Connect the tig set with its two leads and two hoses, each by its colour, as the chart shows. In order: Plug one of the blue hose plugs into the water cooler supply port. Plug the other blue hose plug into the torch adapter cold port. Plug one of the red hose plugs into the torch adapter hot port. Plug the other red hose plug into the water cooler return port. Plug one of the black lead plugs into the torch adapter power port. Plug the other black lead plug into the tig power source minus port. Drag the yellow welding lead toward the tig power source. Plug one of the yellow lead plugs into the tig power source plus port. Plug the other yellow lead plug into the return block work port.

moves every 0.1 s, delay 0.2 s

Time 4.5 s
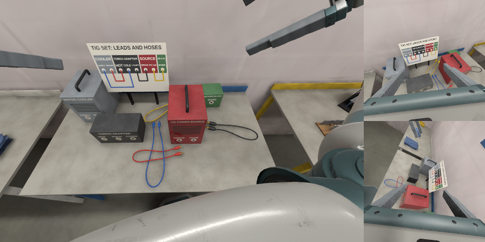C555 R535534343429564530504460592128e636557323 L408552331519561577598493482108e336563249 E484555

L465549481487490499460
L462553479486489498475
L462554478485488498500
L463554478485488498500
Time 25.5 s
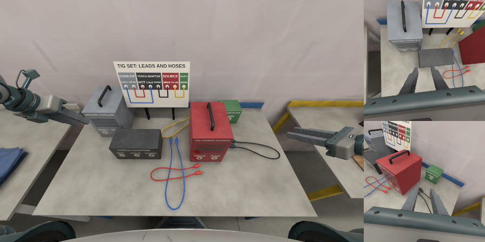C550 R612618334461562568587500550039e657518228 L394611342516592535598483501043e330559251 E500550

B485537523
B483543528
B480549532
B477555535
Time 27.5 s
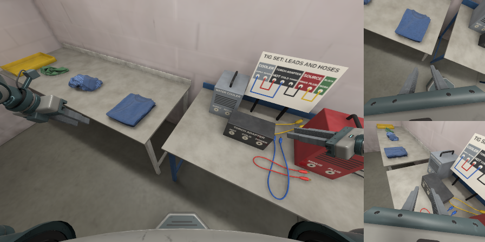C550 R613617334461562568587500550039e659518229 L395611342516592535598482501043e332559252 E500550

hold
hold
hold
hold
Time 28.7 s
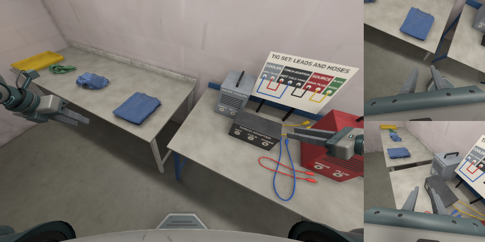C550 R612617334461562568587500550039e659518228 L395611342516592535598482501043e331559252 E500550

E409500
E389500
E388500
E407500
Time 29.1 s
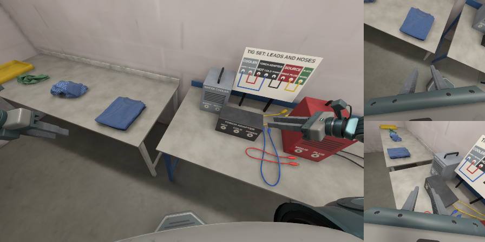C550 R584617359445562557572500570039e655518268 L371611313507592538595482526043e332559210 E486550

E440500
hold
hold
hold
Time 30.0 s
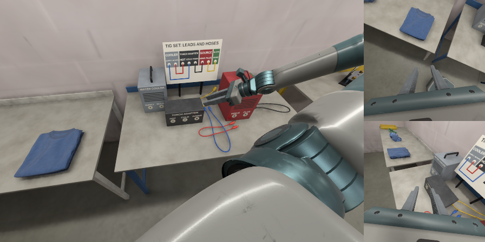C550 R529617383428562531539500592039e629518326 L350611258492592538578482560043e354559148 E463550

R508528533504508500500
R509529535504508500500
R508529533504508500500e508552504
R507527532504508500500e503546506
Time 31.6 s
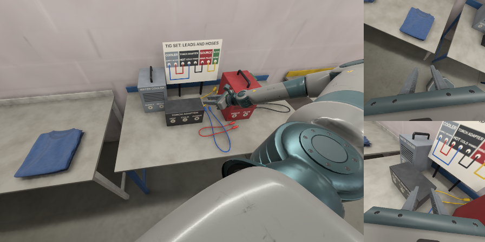C550 R539653425445556562567486572039e625558342 L350611258492592538578482560043e354559148 E463550

R513543550505513498500e458528536
R514548551506513498500e455535534
R514554548505513498500e451542532
R512555540504511498500
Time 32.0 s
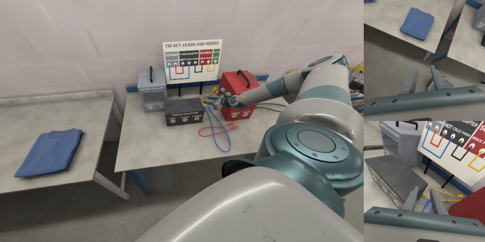C550 R543666441454553572575480563039e612565354 L350611258492592538578482560043e354559148 E463550

R508552527503508498500
R506546515
R503530506
R503515502
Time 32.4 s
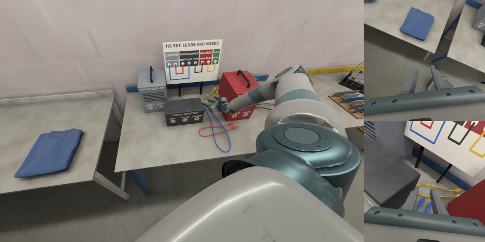C550 R545684451462551577580476555039e598579361 L350611257492592538578482560043e354559147 E463550

hold
hold
hold
hold
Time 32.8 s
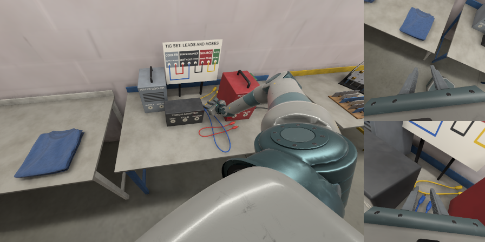C550 R546688452463551578581476554039e596582361 L350611258492592538578482560043e354559147 E463550

hold
hold
R500499498
hold
hold
R500499499
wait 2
R502512504500501500500
R504524508499501499500
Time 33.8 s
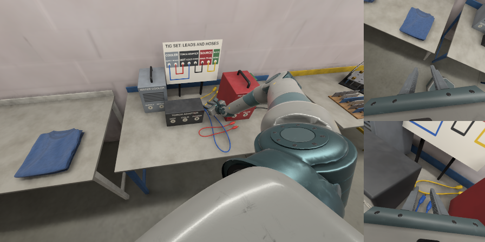C550 R546688452463551578581476554039e596582361 L350611258492592538578482560043e354559147 E463550

R505534509
R505535509499500499500e473530502
R504532506499500499500
R502526503
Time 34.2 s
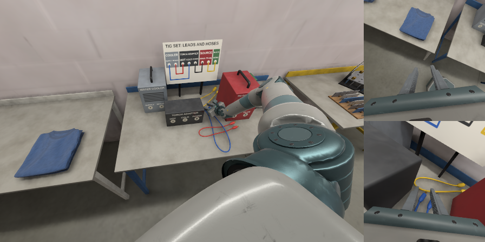C550 R547697455464552577581476554039e589590362 L350611258492592538578482560043e354559147 E463550

R501516501
R501508499
hold
R501501499500500500461
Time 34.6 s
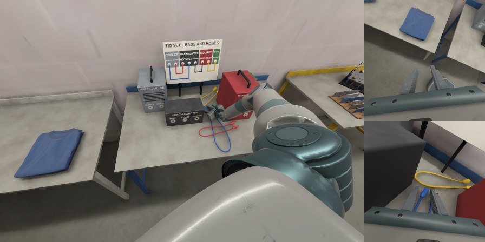C550 R547704456464552577581476554039e584596362 L350611258492592538578482560043e354559147 E463550

hold
hold
hold
hold
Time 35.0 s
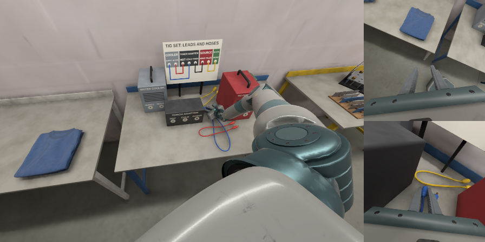C550 R547704456464552577581476554018e584596362 L350611258492592538578482560043e354559148 E463550

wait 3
R501484496
R502468490
R504457476
R506459459500500500500
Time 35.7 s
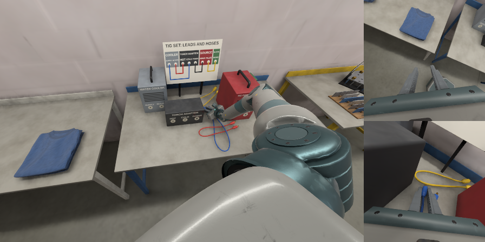C550 R548701455464553577581476554018e588592362 L350611257492592538578482560043e354559147 E463550

R508470444e541464488
R509480437e534473487
R510489433
R511493432
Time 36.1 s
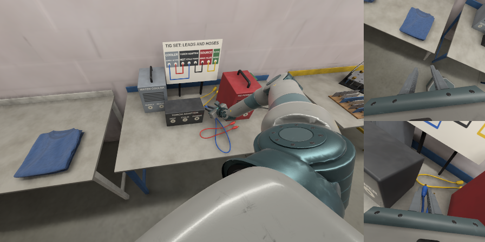C550 R549691443465553577581475553018e601579359 L350611257492592538578482560043e354559147 E463550

R511494432
R511494431
R511494432
R511494432
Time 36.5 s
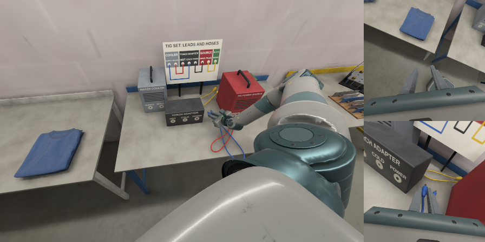C550 R553688421465553577581475553018e610575353 L350611258492592538578482560043e354559147 E463550

R511494433
R510494434
R509494440
R508495448
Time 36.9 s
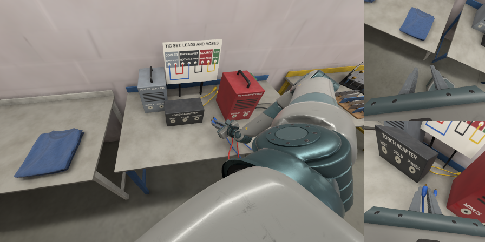C550 R556687398465553577581475554018e616574349 L350611258492592538578482560043e354559148 E463550

R505497465
hold
hold
hold
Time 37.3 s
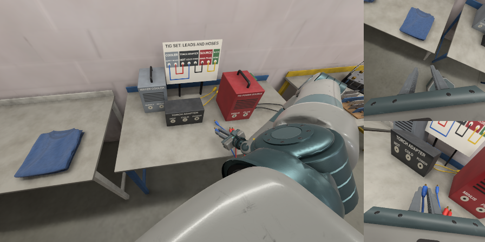C550 R558685383465553577581475554018e618575347 L350611258492592538578482560043e354559148 E463550

hold
hold
hold
B501501500
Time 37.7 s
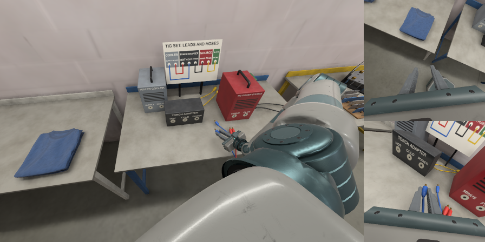C550 R558686382464553577581476554018e618575347 L350611258492592538578482560043e354559148 E463550

B507504500
B519511500
B533518499
B544524499
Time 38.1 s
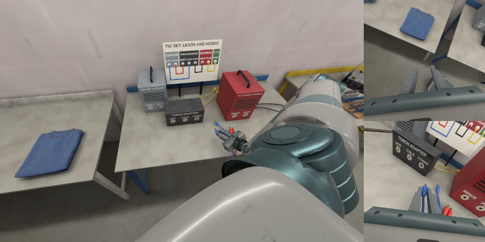C550 R557686383464552577581476554018e615575348 L349610258491592538578483560043e351559149 E463550

B550527499
B550528499
B545526499
B536521499
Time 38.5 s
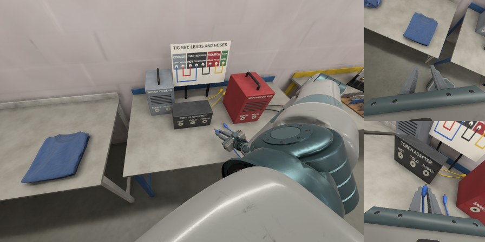C550 R558686382464553577581476554018e615575348 L350611258492592538578482561043e351559149 E463550

B524513499
B511505500
hold
hold
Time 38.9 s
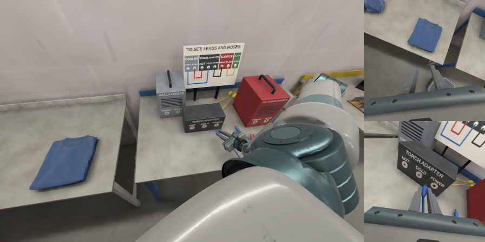C550 R560685381465553577581475554018e620575346 L351611257492592538578482560043e357558147 E463550

hold
hold
hold
hold
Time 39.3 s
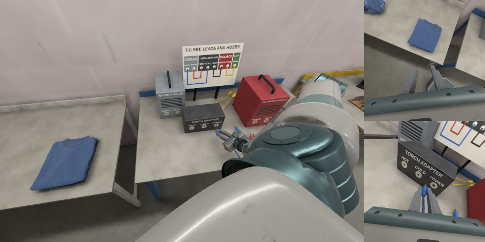C550 R558686382464552577581476554018e616575347 L350610258491592538578483560043e353559148 E463550

hold
hold
hold
R501499499
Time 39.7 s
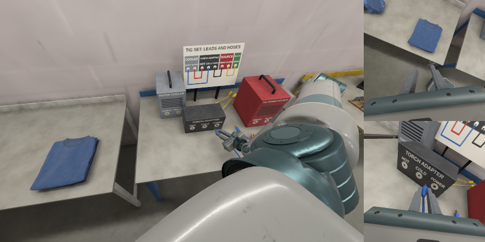C550 R559685382465553577581476554018e618575346 L350611258492592538578482560043e354559148 E463550

hold
hold
R484500491501501502500e494512502
R467501483502503504500e486526505
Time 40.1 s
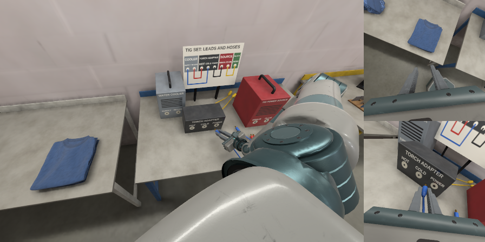C550 R558686382464553577581476554018e618575347 L350611258492592538578482560043e354559148 E463550

R450504475503504506500e473543509
R442505472504505507500e464551511
R436506473505505507500e456557511
R433506477506506508500e451560508
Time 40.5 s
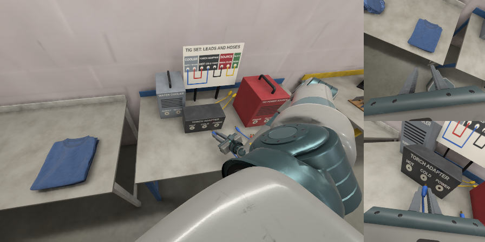C550 R547686377465549579583478551018e611585349 L350611258492592538578482560043e354559148 E463550

R432505488506507508500e447557506
R432505500507507509500e445552505
R434504514507507509500e445544505
R436504525507508509500e446537504
